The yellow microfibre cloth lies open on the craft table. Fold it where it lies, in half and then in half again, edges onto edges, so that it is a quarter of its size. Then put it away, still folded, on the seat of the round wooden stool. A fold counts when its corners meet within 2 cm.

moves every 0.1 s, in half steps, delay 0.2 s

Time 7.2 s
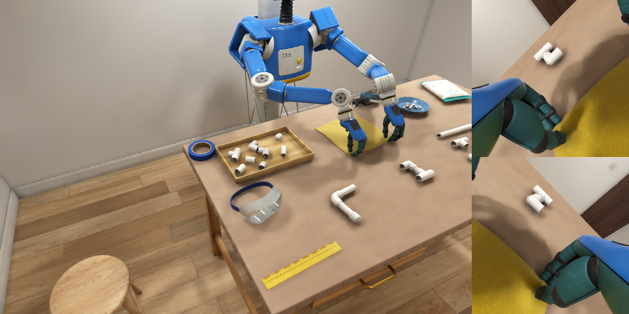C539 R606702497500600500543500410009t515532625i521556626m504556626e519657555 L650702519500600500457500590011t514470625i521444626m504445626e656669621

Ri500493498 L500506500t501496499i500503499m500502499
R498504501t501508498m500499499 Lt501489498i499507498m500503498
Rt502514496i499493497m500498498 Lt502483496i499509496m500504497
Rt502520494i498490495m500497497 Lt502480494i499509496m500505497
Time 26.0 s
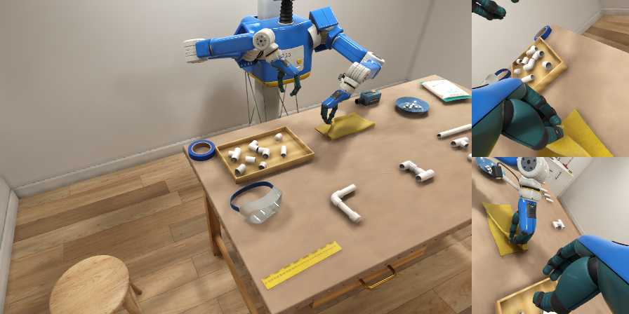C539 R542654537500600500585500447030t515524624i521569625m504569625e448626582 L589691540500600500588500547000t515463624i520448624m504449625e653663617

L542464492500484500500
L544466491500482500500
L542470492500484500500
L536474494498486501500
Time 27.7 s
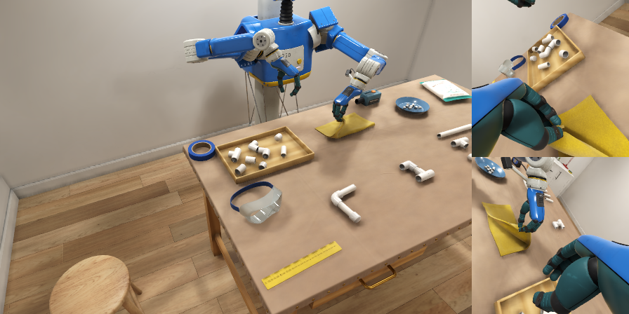C539 R542654537500600500585500447030t515524624i521569625m504569625e448626582 L597688536500600501583500556000t515463623i521448624m504449625e655661617

L461536533500516500500
L466534537500514500500
L476530534500512500500t502486495e503518508
L484522527500508500500e505512509
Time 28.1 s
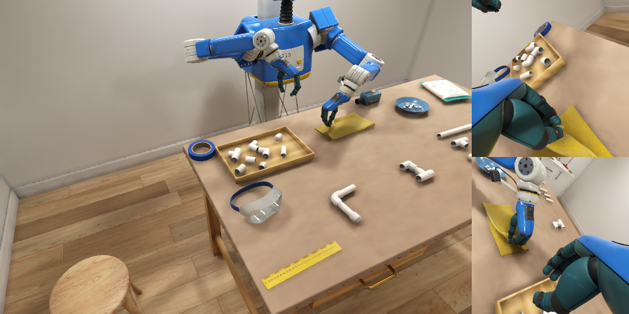C539 R542654537500600500585500447030t515524624i521569625m504569625e448626582 L589695541500600500588500547000t515462623i521448624m504449625e653665618

L493510515
hold
hold
hold
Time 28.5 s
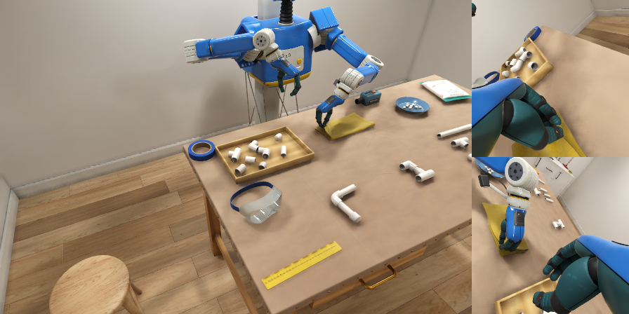C539 R542654537500600500585500447030t515524624i521569625m504569625e448626582 L586700546500600500590500543000t515462623i521448624m504449625e654668619

L511478496500498500500
L523460488500494500500
L530450483500490500500
L530450483500490500500m501505497
L534452482500490500500
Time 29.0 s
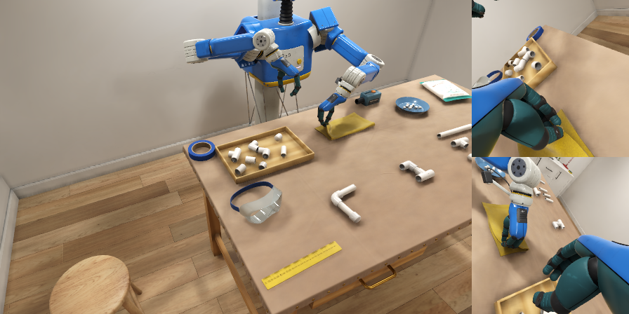C539 R542654537500600500585500447030t515524624i521569625m504569625e448626582 L588696544500600500590500545000t515462623i521448624m504449625e655666619

L539454478498488501500
L543460477498488501500
L545466476500488500500
L543476472500488500500
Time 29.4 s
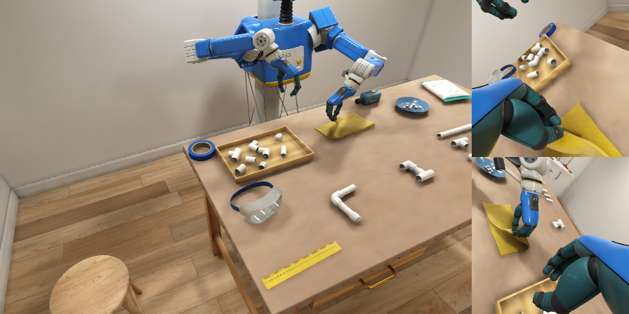C539 R542654537500600500585500447030t515524624i521569625m504569625e448626582 L596686539500600500585500553000t515462623i521448624m505449625e657660618

L541488467500488500500
L531512466500490500500
L517534469
L499550479
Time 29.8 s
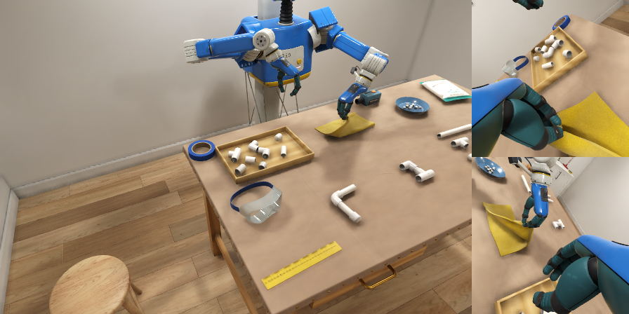C539 R542654538500600500585500447030t515524624i521569625m504569625e448626582 L604682533500600500581500559000t515462623i521448624m505449625e656657617

L486552490
L474548505497504499500
L465538516497506499500
L459528529500510500500
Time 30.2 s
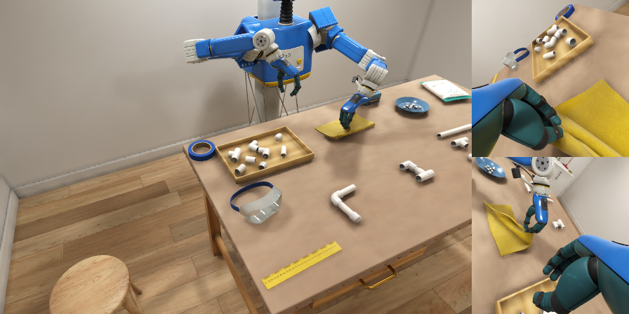C539 R542654537500600500585500447030t515524624i521569625m504569625e448626582 L604692528499600501580500560000t515462623i521448624m505449625e653660615

L456516537500512500500e502512506
L458508542500514500500
L459504546500514500500
L463502547501514502500
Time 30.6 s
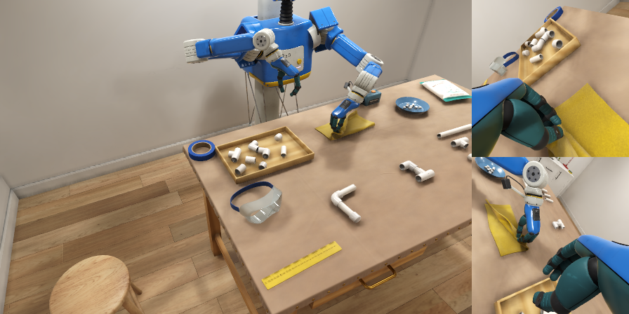C539 R542654537500600500585500447030t515524624i521569625m504569625e448626582 L596698533500600500583500555000t515462623i521448624m505449625e652665616

L468500547501514502500
L476500540500512500500
L481500532500508500500
L489498518500504500500
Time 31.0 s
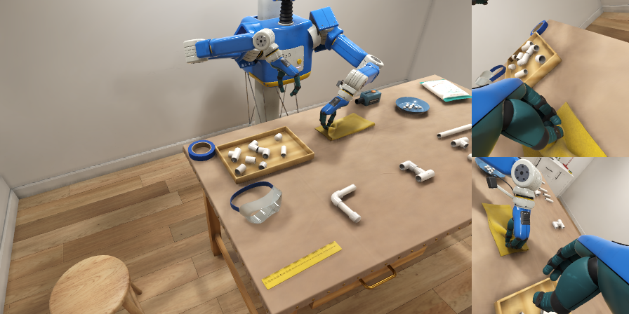C539 R542654537500600500585500447030t515524624i521569625m504569625e448626582 L588700542500600500589500546000t515462623i521448624m505449625e654668619

hold
hold
L501498502
R503500503t500504500i500495500m500495500 L501496502
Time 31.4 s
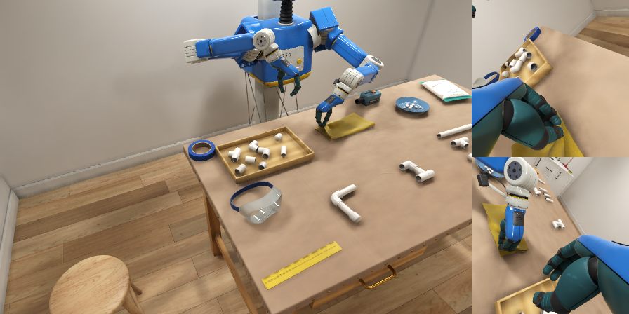C539 R542654537500600500585500447030t515524624i521569625m504569625e448626582 L586700546500600500590500543000t515462623i521447624m505449625e654669619

R514520504497508497500 L508484499500498500500
R527544505494516494500t500504500i500494500m500495500 L517470494500494500500
R536560507490522491500t500504500i500494500m500495500 L522460490500492500500
R542566506489526491500t500504500i500494500m500495500 L524456490500490500500
R549570508488526489500i500494500m500495500 L526456489500490500500
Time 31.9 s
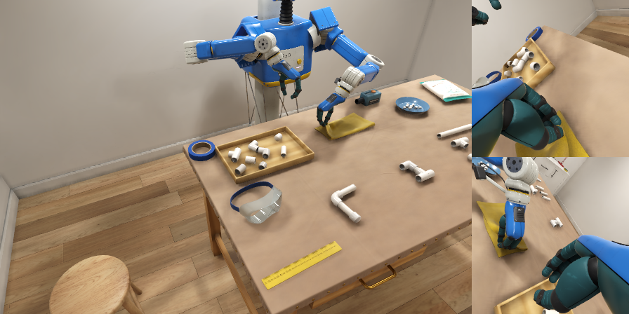C539 R545659538502600498582497442022t515528624i521564626m504565625e448627581 L587697545500600500590500544000t515462623i521448624m505449625e655667619

R552566509490524489500t500504500i500494500m500495500 L528462488500490500500
R556564510490522491500t500504500i500494500m500495500 L529464486500490500500
R560558509490522491500t500504500i500494500m500495500 L529466486500490500500
R565552511490520491500t500504500i500495499m500495500 L530472488500490500500
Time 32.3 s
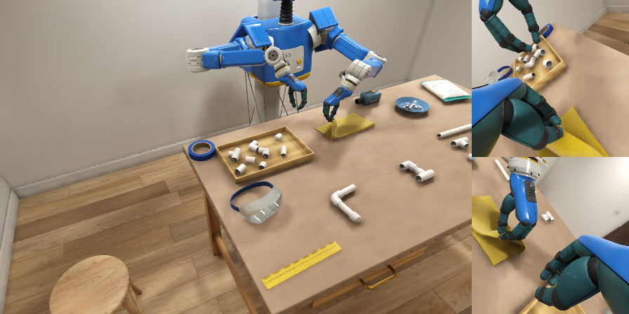C539 R555673538508599490570487429011t515532624i521558626m504559625e452635576 L592689543500600500586500551000t515462623i521448624m505449625e657663619

R567548511491518493500t500504500m500495500 L530476489498490501500
R565544511492516494500t500504500m500496500 L528476490498490501500
R558540509492514494500t500504500 L526478491500490500500
R548532509494512494500t500505500 L521482493500492500500
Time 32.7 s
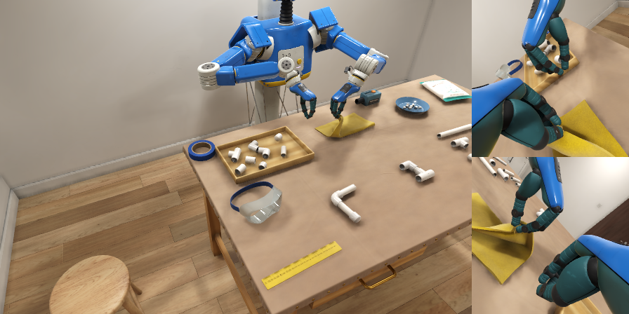C539 R568685540512598482558479421000t515537624i521551625m504553626e464650566 L598683539500600500582500557000t515462623i521448624m505449625e658659619

R539526508494510496500t500504500 L517486494500494500500
R523512505t500505498i500497499m500498499
R508502504t501510496i499492497m500497498 L504494501
Rm500497498
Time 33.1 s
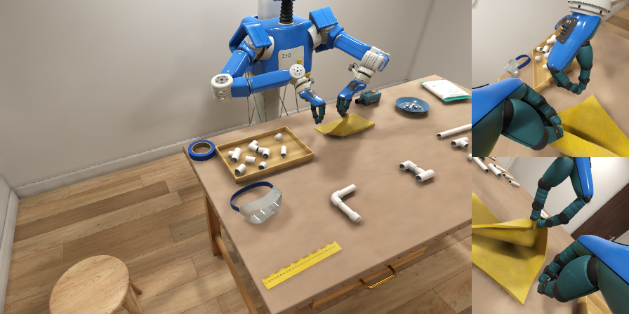C539 R579693541514596477549473417000t515540625i521552625m504551625e477661561 L603680537500600500579500561000t515462623i521448624m505449625e659657619

R499498503500500500500t500503499i499497499m500499500
hold
Rt500502499i500497499
hold
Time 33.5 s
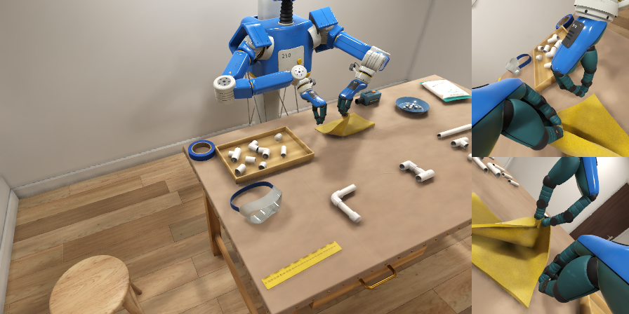C539 R580694541514596476549473417000t515542624i521551625m504549625e478661561 L603680537500600500579500562000t515462623i521448624m505449625e659657619

R503500501
R509516501
R513532500
R510534499
R504526499
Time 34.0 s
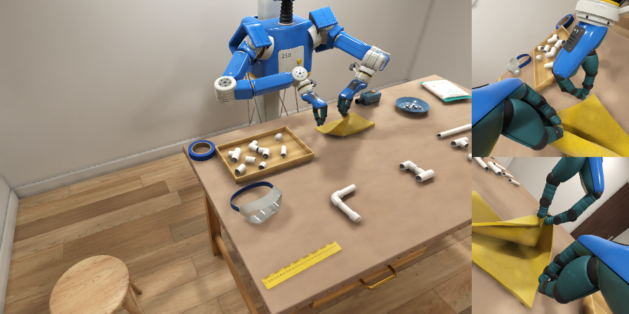C539 R581696541514596476549473417000t515541624i521551625m504549625e479662561 L603680537500600500579500562000t515462623i521448624m505449625e659657619

R501516502
R501506502t501503499m500499499
Rt501509498i499493498m500497499
Rt502515495i499490496m501495498
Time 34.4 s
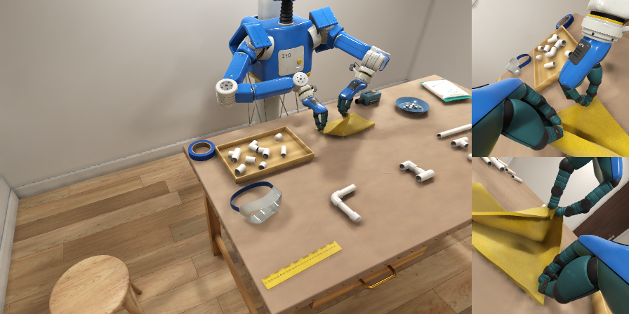C539 R582702540514596476549473417000t515541624i521551625m504549625e480666561 L603680537500600500579500562000t515462623i521448624m505449625e659657619

hold
Ri499490496
R501498502m500496498
R499498504
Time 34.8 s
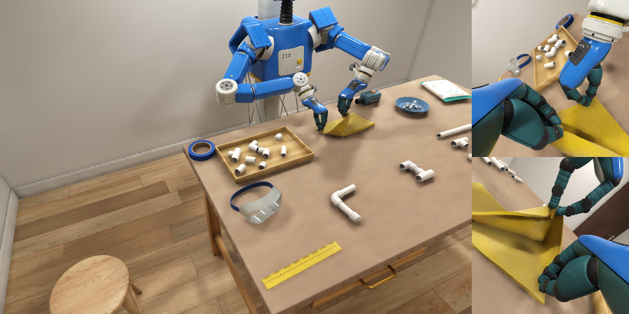C539 R582702540514596476549473417000t515543624i522550625m505548625e480666561 L603680537500600500579500562000t515462623i521448624m505449625e659657619

R498500507
R496500512t502514495
R494500515
R494502513m500495498
R495502510i498489496
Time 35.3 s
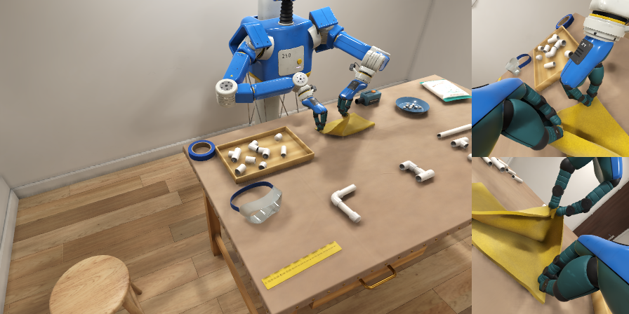C539 R582702541514596476549473417000t515543624i522550625m504548625e480666561 L603680537500600500579500562000t515462623i521448624m505449625e659657619

R497502510
R497502510t502513495i498488495
Ri498488495m501494497
hold
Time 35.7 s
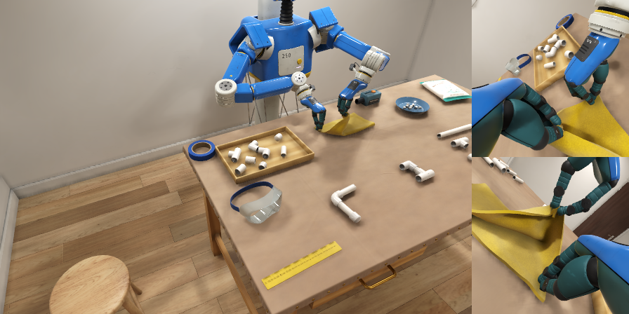C539 R581702543514596476549472417000t514544623i522551626m504548625e479666562 L603680537500600500579500562000t515462623i521448624m505449625e659657619

hold
R492476503m501495497 L497500503500502500500
R484448501503496503500t502504498i500496498m500502499 L494500502
R466430495504490505500t501490500i501511501m500512501 L491502503500504500500
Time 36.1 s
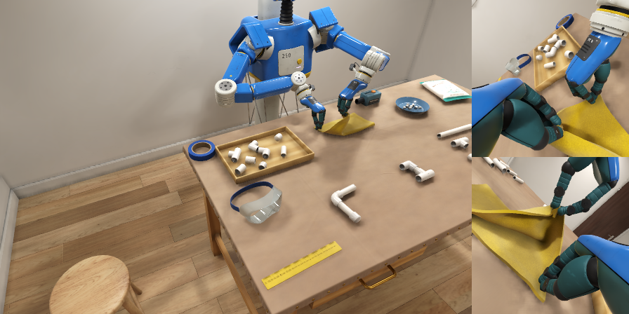C539 R581702544514596476549472417000t514544623i520551626m504548625e478665562 L603680537500600500579500562000t515462623i521448624m505449625e659657619

R448426491506482506500t501481501i501517500m500521500 L487504505500506500500
R434430487509480507500i500516500 L484508508500508500500
R430430486509480507500i500511499m500512500 L480508509500508500500
R430434488510478509500t500495500 L480510509498506501500
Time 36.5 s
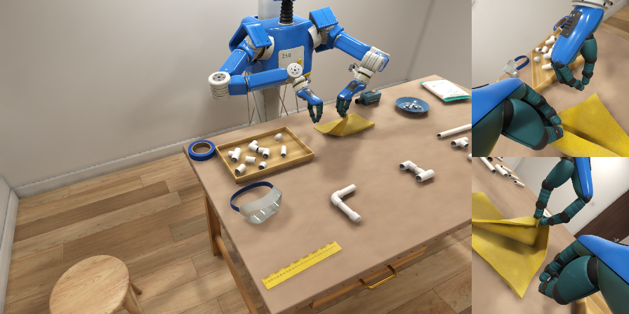C539 R574691543512597480555477420006t515537624i521558626m504557625e471655563 L602681537500600501580500559000t515462623i521448624m505449625e658657618

R432432488510478509500 L478512510498506501500
R439428489510478509500 L475516513500508500500
R444422492511478509500 L471518514500510500500
R449418494512476511500 L468522517500510500500
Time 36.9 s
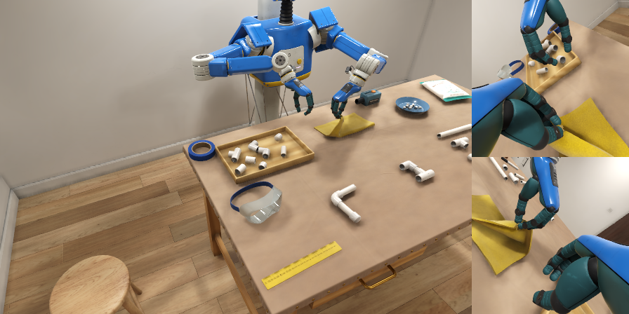C539 R559677540508599488568486428029t515525625i521569625m504569625e455637573 L597684538500600500583500555000t515462623i521448624m505449625e657659618

R452420496512476511500 L466524518500508500500
R459432497510478509500 L465528521500508500500
R468448500506482506500 L463532521500510500500e491516499
R482468502504490505500 L465536521500510500500e492516501
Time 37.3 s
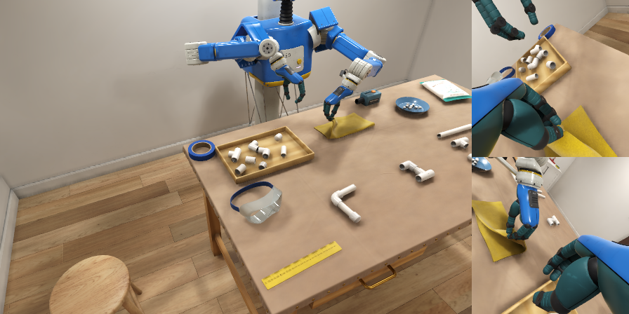C539 R547661538503600497580496440030t515525624i521569625m504569625e449627581 L590689542500600500587500549000t515462623i521448624m505449625e655663617

R492482503 L471536519500510500500
L476530517500508500500
R501498502 L484522514500506500500
L491510510
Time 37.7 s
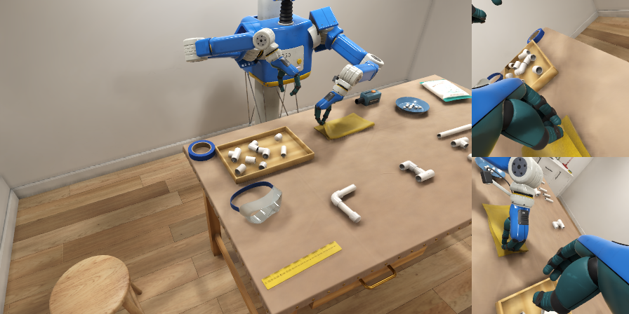C539 R542653538500600500585500447030t515525624i521569625m504569625e448625582 L582697546500600500591500542000t515462623i521447624m505449625e653667618

R501498502 L498502505
L501498502
hold
hold
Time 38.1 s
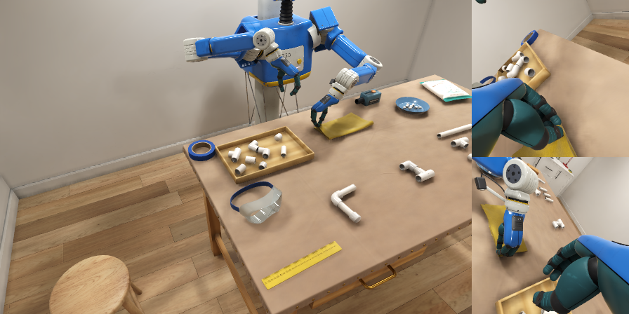C539 R542653538499600500585501447030t515525624i521569625m504569625e448625582 L581700547500600500591500541000t515462623i521447624m505449625e652668618

hold
hold
R503496503
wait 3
L501500502t501488496i500504498m500503498
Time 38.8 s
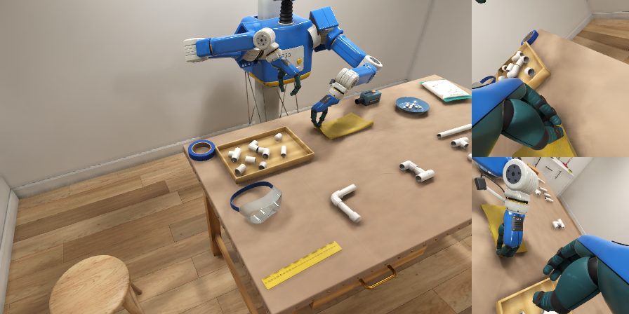C539 R543653538499600500585501447030t515525624i521569625m504569625e448625582 L581700547500600500591500541000t515462623i521447624m505449625e652668618

Lt501499499i500495500m499494500
L501502502t500510501i500486501m500486500
L499500503t500515501i500484501m500483500
L498500501t500516501i500486501m500485500
L496498501t500509500i500493500m500492500
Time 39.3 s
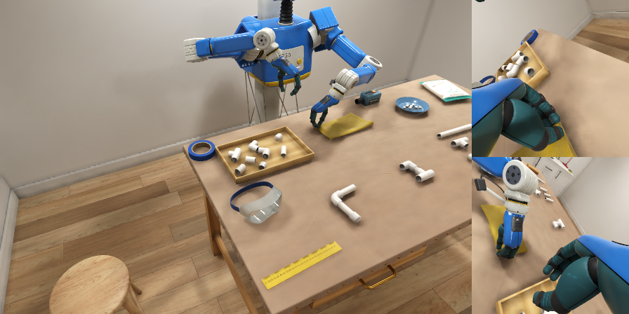C539 R543653538499600500585501447030t515525624i521569625m504569625e448625582 L581701547500600500591500541011t515465624i521439625m504441625e652669618

L496496499t500503500i500498500
L494496500
L494498500
L494498500
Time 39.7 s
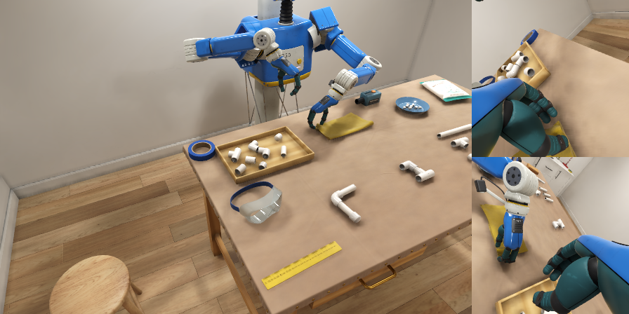C539 R543653538499600500585501447030t515525624i521569625m504569625e448625582 L580701546500600501591500541033t515477624i521430625m504430625e651669617

L496496499
L496492499
L498478501
L503462501
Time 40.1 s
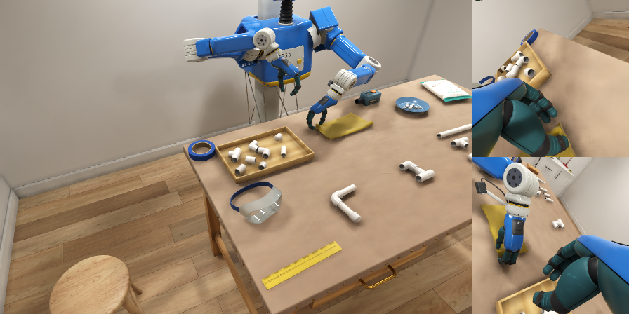C539 R543653538499600500585501447030t515525624i521569625m504569625e448625582 L579701546500600501591500541033t515477624i521430625m504430625e650668617

L511448496
L522444490
L536452483
L545466478
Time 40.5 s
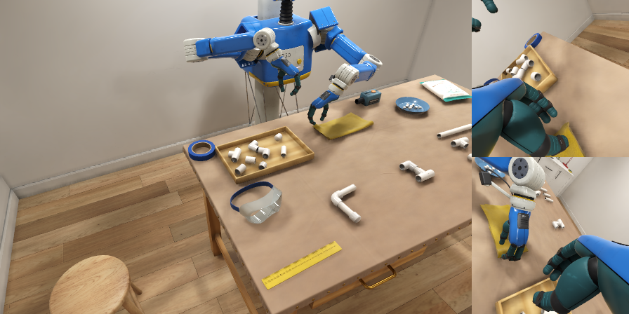C539 R543653538499600500585501447030t515525624i521569625m504569625e448625582 L580693545500600500591500541033t515477624i521430625m504430625e651665615

L545476478
L538482482
L525488491
hold
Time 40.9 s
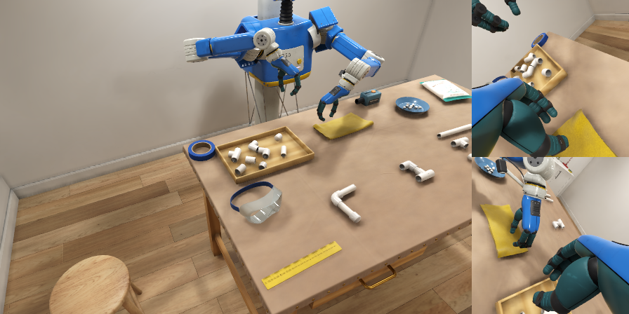C539 R543653538499600500585501447030t515525624i521569625m504569625e448625582 L588686540500600501591500541033t515477624i521430625m504430625e652660615

L501496502
hold
hold
L501498502
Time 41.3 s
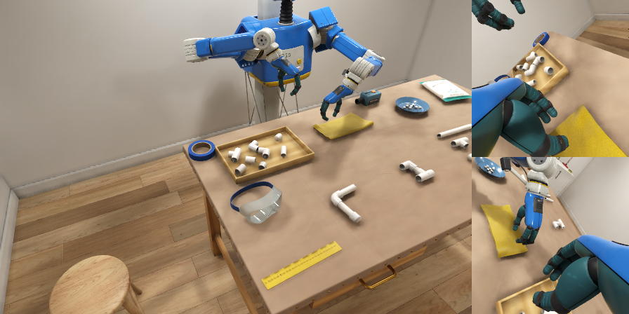C539 R543653538499600500585501447030t515525624i521569625m504569625e448625582 L590685539500600500591500541032t515477624i521430625m504430625e652659615

L511498507498488501500t500512500i500488500m500488500
L531498517498470501500t500513500i500487500m500487500
L553498526498452501500
L566500530499440503500
L568500531499436503500
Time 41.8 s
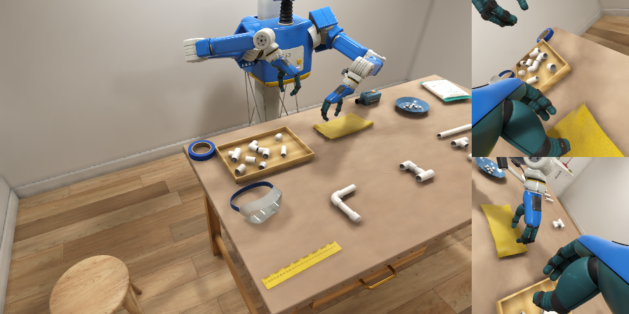C539 R542653538500600500585501447030t515525624i521569625m504569625e448625582 L593686540500600500587500549049t515485624i521421625m504421625e655660617

L566500532498434501500
L564498533498434501500
R499498503 L566498532498434501500
L563500529499434503500e532494542
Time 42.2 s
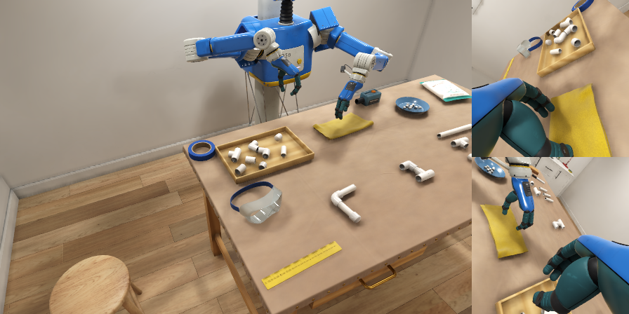C539 R543653538499600500585501447030t515525624i521569625m504569625e448625582 L607686546500600498556502583058t515490624i521417625m504417625e668662630

L555502525499434503500
L553506526498440501500
L561512530498446501500
L564518531497454499500
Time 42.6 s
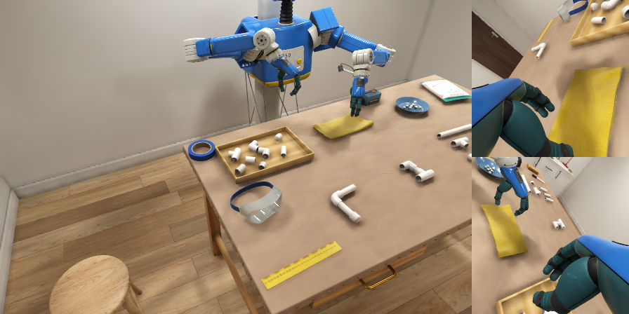C539 R543653538499600500585501447030t515525624i521569625m504569625e448625582 L620687552499600497511503599058t515490624i521417625m504417625e675662639

L553520526499460498500
L534516518500472500500
L516506509500486500500
hold
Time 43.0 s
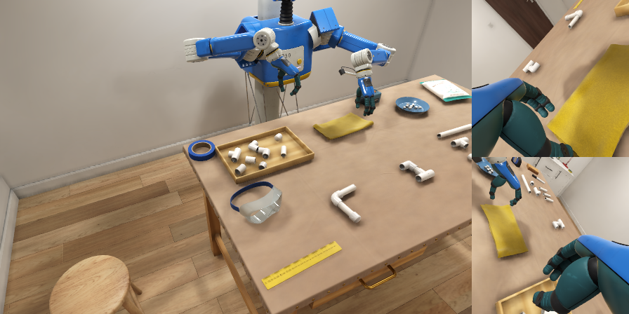C539 R543653538499600500585501447030t515525624i521569625m504569625e448625582 L633691558501600495474505596058t515490624i521417625m504417625e678664647

hold
hold
L499512503500502500500
L498534505497506499500
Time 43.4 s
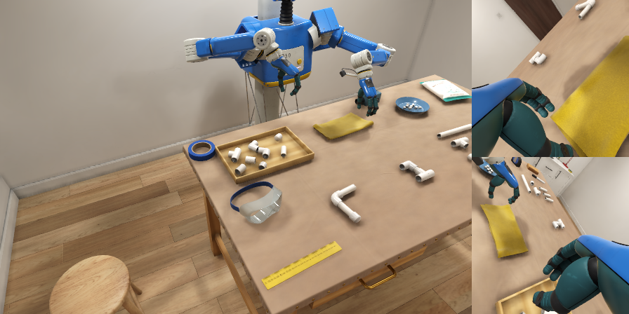C539 R543653538499600500585501447030t515525624i521569625m504569625e448625582 L634691558501600495470505595058t515490624i521417625m504417625e678664647

L498546505
L501542504
L501530502
L501514502
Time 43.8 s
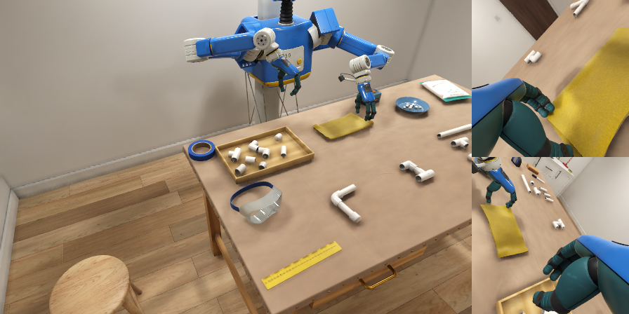C539 R543653538499600500585501447030t515525624i521569625m504569625e448625582 L633699559502600494473506596058t515490624i521417625m504417625e678667649

L501504502
L501502502
hold
Li501500501m500500501
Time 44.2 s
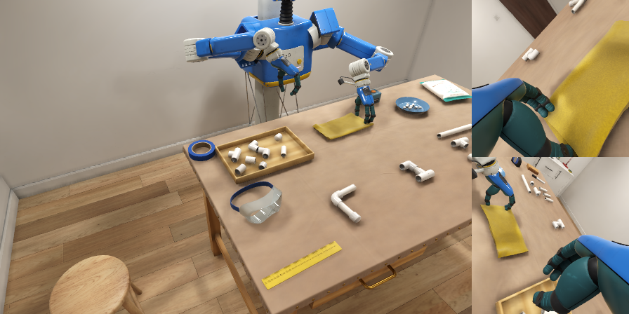C539 R543653538499600500585501447030t515525624i521569625m504569625e448625582 L634702559502600494473506596058t515490624i521417625m504417625e678669650

hold
L500502500t500509500i501490500m500490500
L501502497500498500500t500511500i500488500m500488500
L503502497500496500500t500512500i500488499m500488500
L503502497500496500500t500511500i500492499m500492500
L503502497500496500500i500496499
L504502499500496500500t500504500i500499500
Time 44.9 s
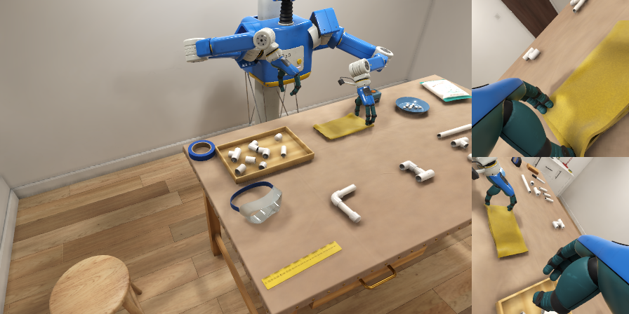C539 R543653538499600500585501447030t515525624i521569625m504569625e448625582 L634701558502600494472506596073t515495625i521407626m504407625e678669649

L504502499501496502500t501494500i499506501m500503500
Lt501486500i499510501m500506500
Lt501481499i499512501m500508500
Li500509501
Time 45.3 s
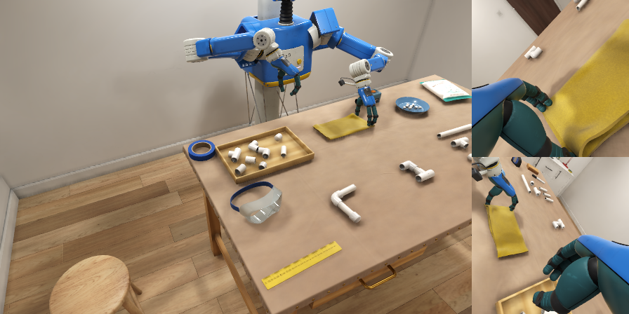C539 R543653538500600500585501447030t515525624i521569625m504569625e448625582 L634701557502600494469506595080t515499625i521404625m504404625e677670648

Li500507500m500505500
Li500505499m500506499
Lt500499500m500505500
Li500503499m500505500
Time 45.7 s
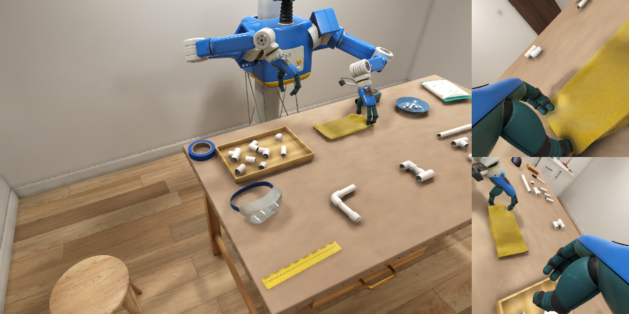C539 R543653538499600500585501447030t515525624i521569625m504569625e448625582 L635702556501600494469506595054t516482624i521416626m504411625e677670648

Lm500504500
L501500504499500498500t500501500
L500498506490500495500m500503500
L499496509480500492500
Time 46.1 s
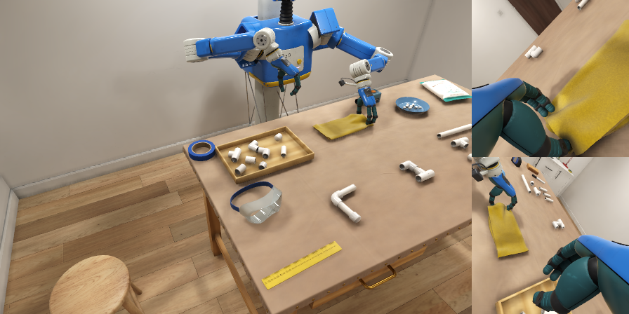C539 R543653538499600500585501447030t515525624i521569625m504569625e448625582 L635702556502600494469506595050t516482624i521418625m504416625e677670648

L498496511473500490500
L496498514473500490500m500501500
L495502517478500493500
L493504517485500494500t499515500i500493500m500494500
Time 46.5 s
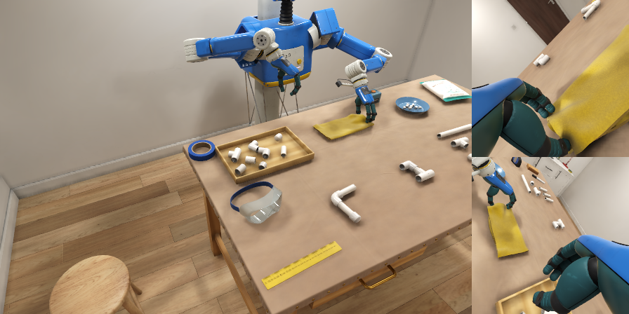C539 R543653538500600500585501447030t515525624i521569625m504569625e448625582 L634700557508597477470524592047t516481624i521419625m504418625e678673654

L493506515493500498500t499524500i500489500m500489500
L493506515t499528499
L494508515t500529499
Lt501529497
